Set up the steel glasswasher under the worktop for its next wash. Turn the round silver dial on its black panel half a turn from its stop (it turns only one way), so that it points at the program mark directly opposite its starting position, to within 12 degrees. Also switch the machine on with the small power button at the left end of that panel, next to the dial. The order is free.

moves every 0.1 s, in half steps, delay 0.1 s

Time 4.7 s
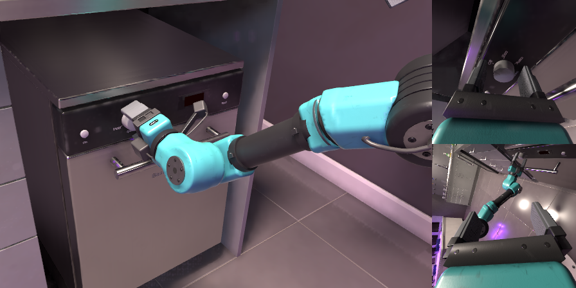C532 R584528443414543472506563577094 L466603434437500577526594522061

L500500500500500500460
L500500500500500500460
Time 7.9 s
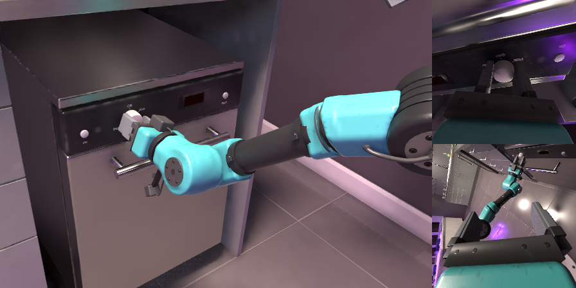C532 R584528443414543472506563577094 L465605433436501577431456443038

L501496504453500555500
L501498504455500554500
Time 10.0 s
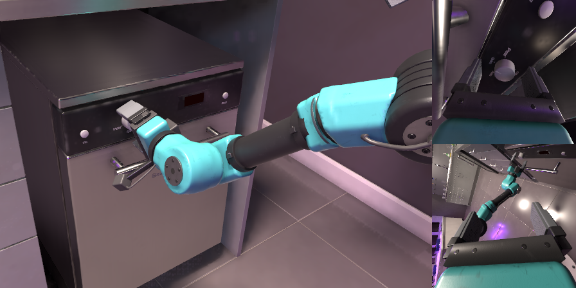C532 R584528443414543472506563577094 L466605432437506577468407481083

L511504469472512483500
L508504469467514487500
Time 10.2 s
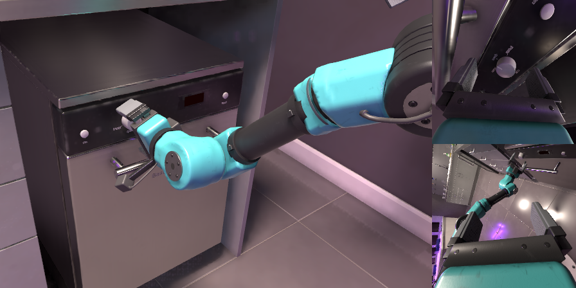C532 R584528443414543472506563577094 L468605429440516579460409489094

L503506469465512493500
L497504472463510497500
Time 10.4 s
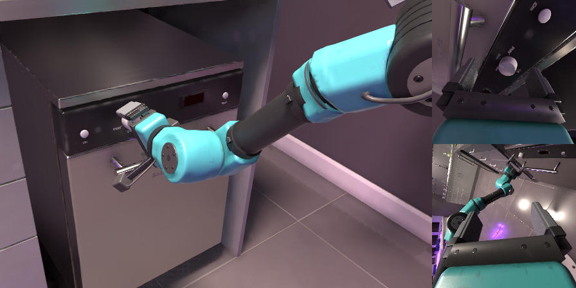C532 R584528443414543472506563577094 L469606426445528579456410501094

L494506472462510499500
L491508472463510500500
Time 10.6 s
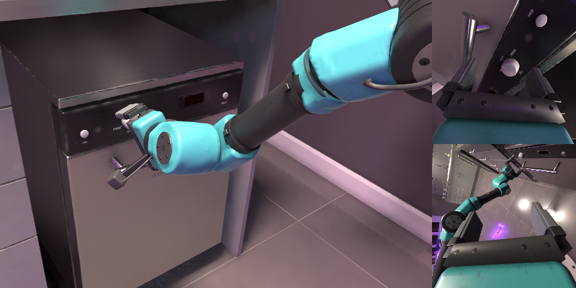C532 R584528443414543472506563577094 L469606423449539576455412515094

L489506475465508504500
L487508479463508506500
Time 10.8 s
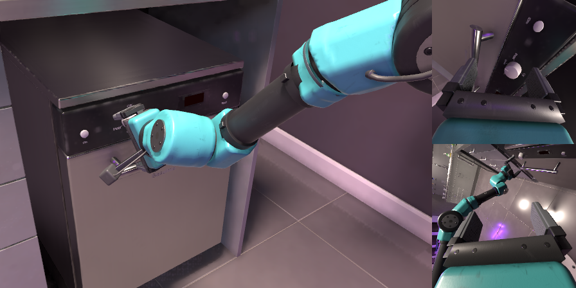C532 R584528443414543472506563577094 L468607419451550572456415529094

L484508479463506509500
L482508476465504510500
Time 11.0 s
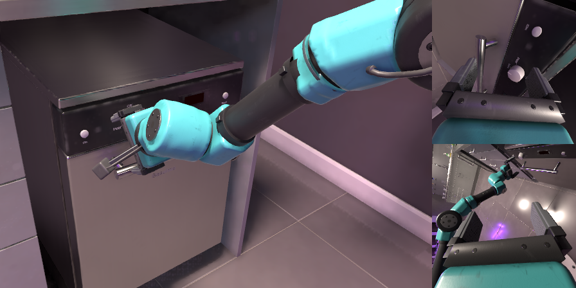C532 R584528443414543472506563577094 L466608417452558566459419542094

L483508480465504510500
L480508480465504513500
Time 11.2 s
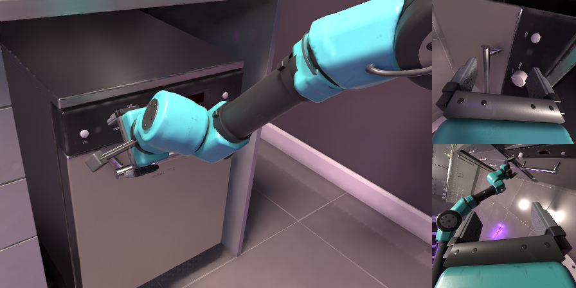C532 R584528443414543472506563577094 L464609415451565558463424554094

L479510482466502514500
L477512483467500516500
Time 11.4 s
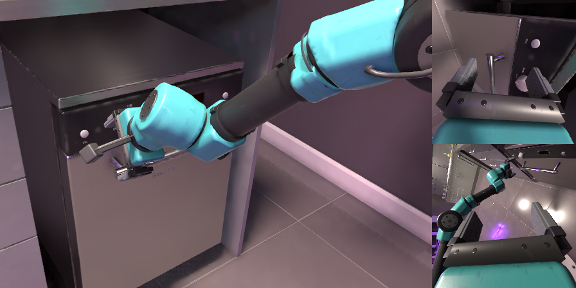C532 R584528443414543472506563577094 L462610412449570550467430564094

L473514487467498518500
L469512489470496521500
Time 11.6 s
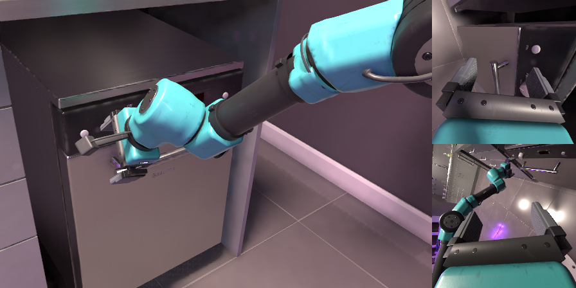C532 R584528443414543472506563577094 L460611410445573541471437573094

L475514494479496518500
L480514500487496516500
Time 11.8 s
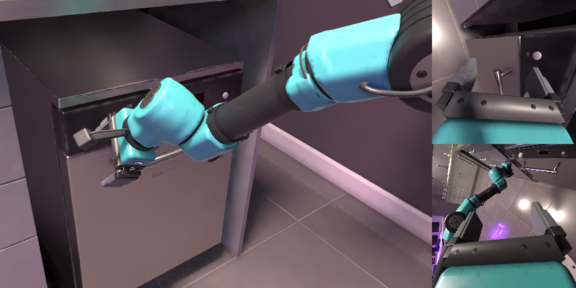C532 R584528443414543472506563577094 L457612409439573532475444579094

L489510506494498511500
hold
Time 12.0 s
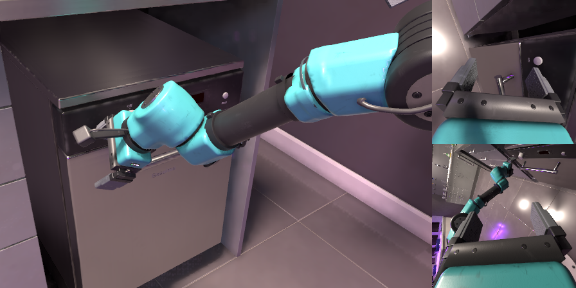C532 R584528443414543472506563577094 L454614409434570527477447582094

hold
hold
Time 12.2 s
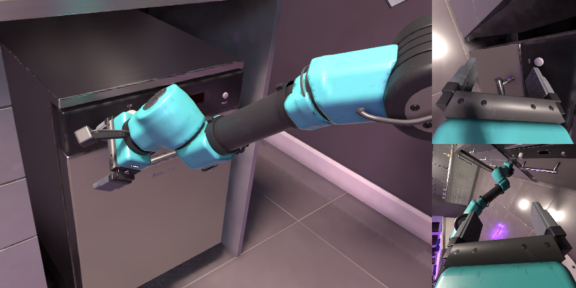C532 R584528443414543472506563577094 L454614409433569526478447582094

hold
L496500501500500503500
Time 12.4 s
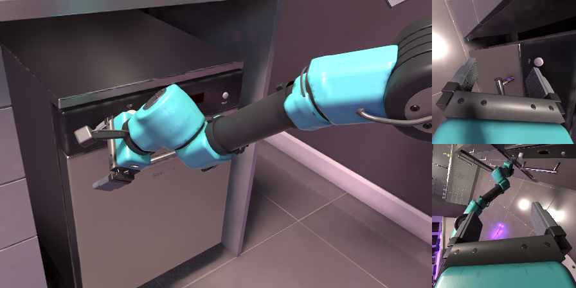C532 R584528443414543472506563577094 L454614409433569526478447582094

L492502503500498506500
L490504504501498507500
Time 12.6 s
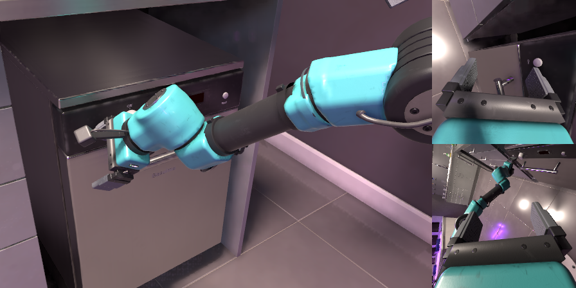C532 R584528443414543472506563577094 L453614409432568526479447582094

L492502506501498507500
L490500504501498510500
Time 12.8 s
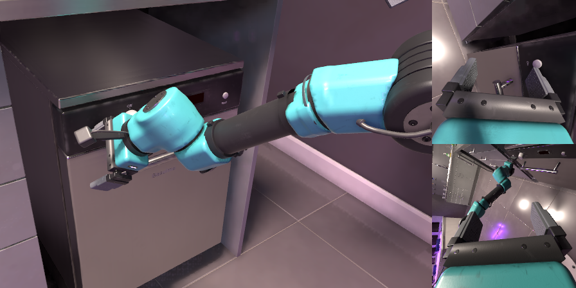C532 R584528443414543472506563577094 L452615410430566526479446582094

L493500504501498510500
L496500501501498507500
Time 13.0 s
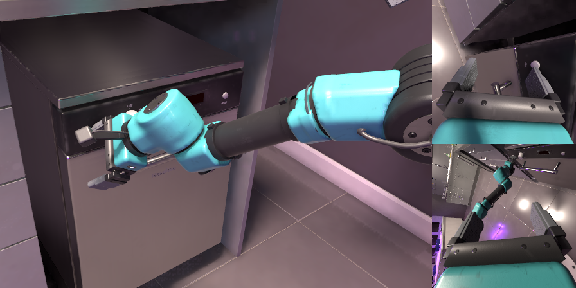C532 R584528443414543472506563577094 L451615410427563526481445581094

L496498501500498506500
L499500501
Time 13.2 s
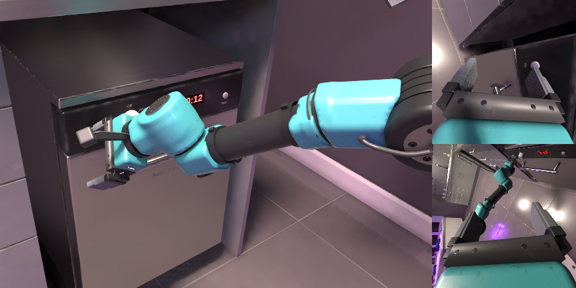C532 R584528443414543472506563577094 L451615411426562526482444581094

L499500501500500503500
hold
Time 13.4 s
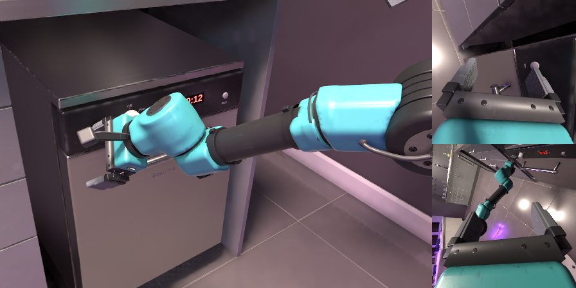C532 R584528443414543472506563577094 L451615411425561525482444581094

hold
L508498494497504489500
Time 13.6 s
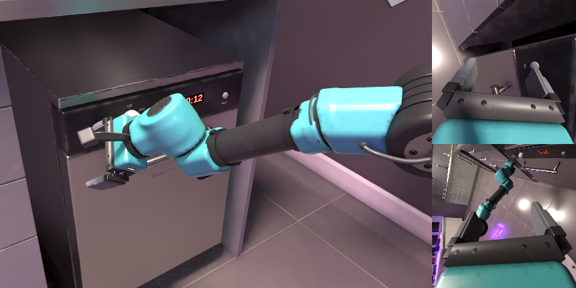C532 R584528443414543472506563577094 L451615411424560525482444581094

L517496486494506480500
L527490470493508476500
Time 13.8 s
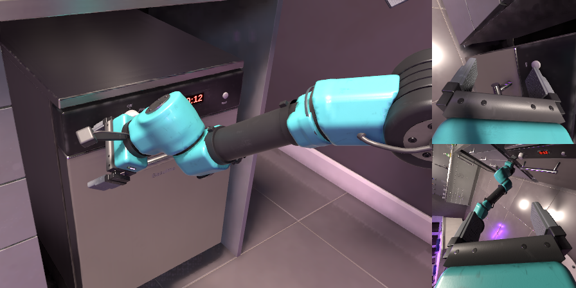C532 R584528443414543472506563577094 L451614410428564526481446582094

L537492460491508475500
L545486446491506475500
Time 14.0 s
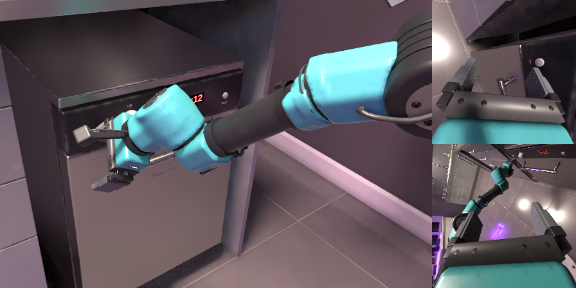C532 R584528443414543472506563577094 L455613407435571526479450584094

L558486436491504475500
L561482428493502476500
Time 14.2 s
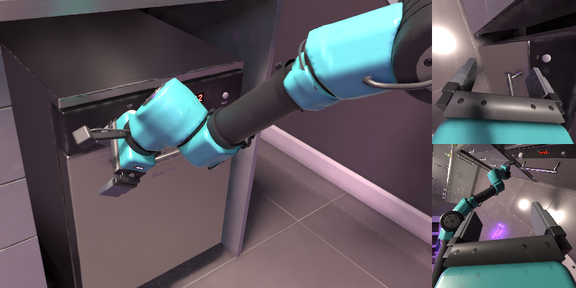C532 R584528443414543472506563577094 L460612401442577525476455586094

L561480428494502477500
L556480435494502480500
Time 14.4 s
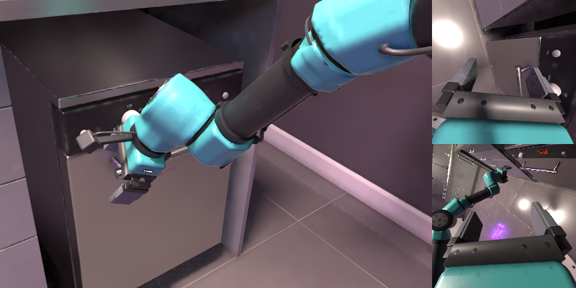C532 R584528443414543472506563577094 L466610393448582523473459587094

L551480441496502484500
L540486455497500489500
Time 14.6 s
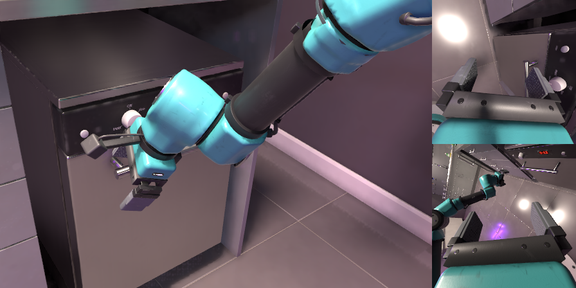C532 R584528443414543472506563577094 L472608387454586522471462588094

L527490470497500492500
L516496487
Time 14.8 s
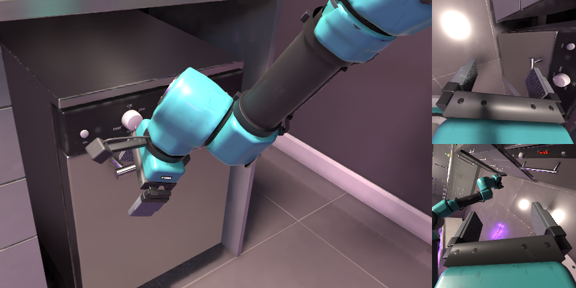C532 R584528443414543472506563577094 L475606382457588521470464588094

L506498494
hold
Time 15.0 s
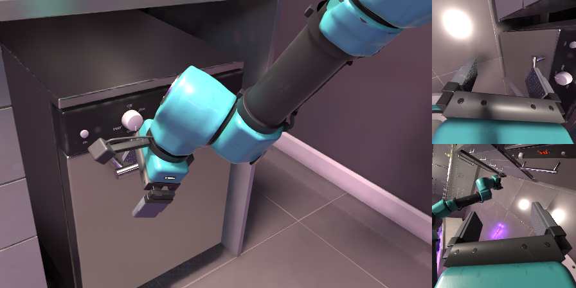C532 R584528443414543472506563577094 L477606382458588521470464588094

hold
hold
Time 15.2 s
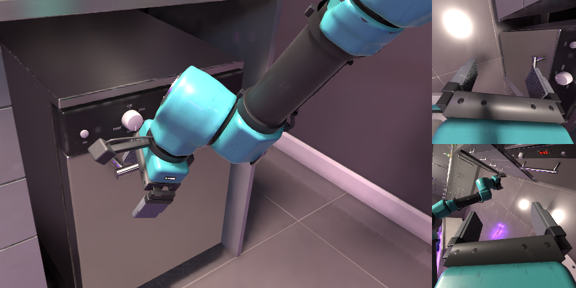C532 R584528443414543472506563577094 L477606381458588521470465589094

hold
hold
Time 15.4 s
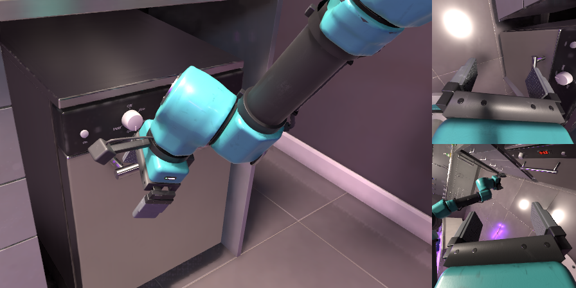C532 R584528443414543472506563577094 L477606381458588521470465589094

hold
hold
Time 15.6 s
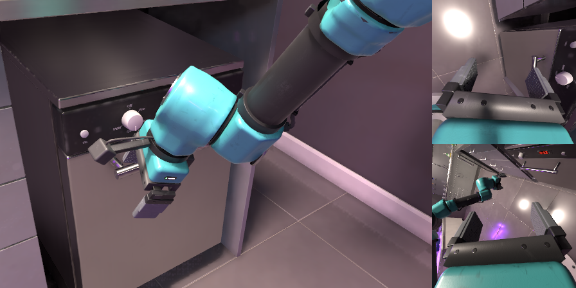C532 R584528443414543472506563577094 L477606381458588521470465589094

hold
hold
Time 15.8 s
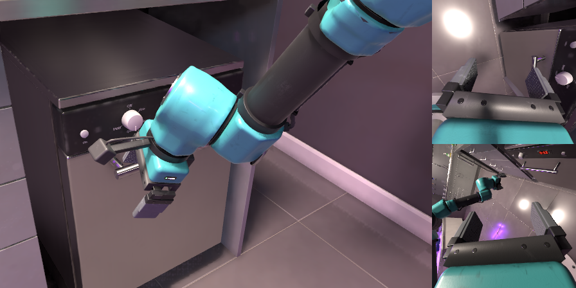C532 R584528443414543472506563577094 L477606381458588521470465589094

done
